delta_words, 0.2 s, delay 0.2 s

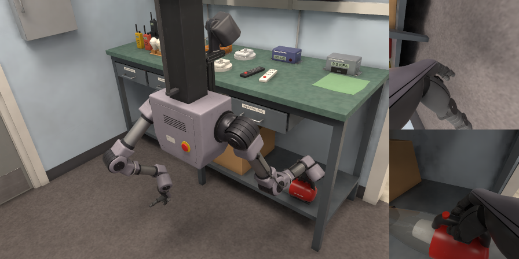R 515 1151 1325, -37 86 35, 69 0 72, 6, tips 15 34 123, 22 60 126, 5 51 125, -11 50 120, -30 55 109. L -308 1241 1279, -68 73 -4, -51 -51 -69, 96, tips 15 12 123, 26 -105 124, 5 -106 125, -16 -106 122, -40 -102 103. Base. Camera 1486, -4 51 86, 100 8 0

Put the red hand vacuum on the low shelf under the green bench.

R right 1 down 6 tipaway 1 tipleft 1 close 6t507530486i498473486m500495497r499506503l499500500 L right 1 B500500500
